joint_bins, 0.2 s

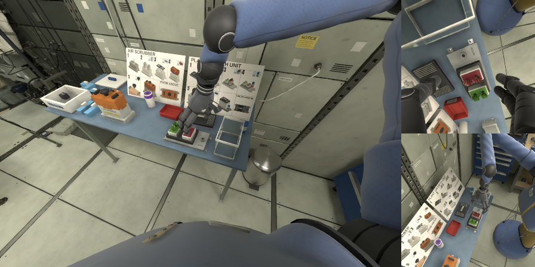R joints 115 29 -101 132 -67 8 60, 561 6 142, 10 19 -98, -70 71 6, 119, tips 0 -72 177, 15 70 178, -15 70 178. Torso joints 581. Camera 132 -5 576, 64 -1 -77, -2 -100 0

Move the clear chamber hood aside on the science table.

136 136 129 135 118 137 176 202 128 128 128 128 128 128 128 128 128 128
